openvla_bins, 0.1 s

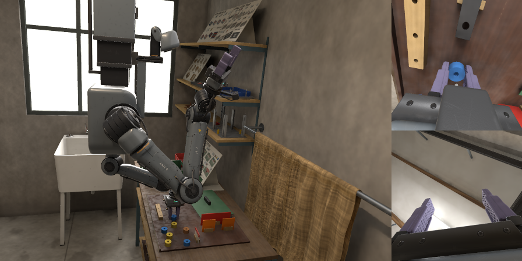R 120 -255 980, 41 -69 -59, 39 -46 80, 94. L -124 481 1646, -8 97 25, 95 0 32, 31. Base. Camera 914, 8 -96 -25

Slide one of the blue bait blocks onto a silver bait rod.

128 128 128 128 128 128 255 129 118 128 128 128 128 0 128 128 128
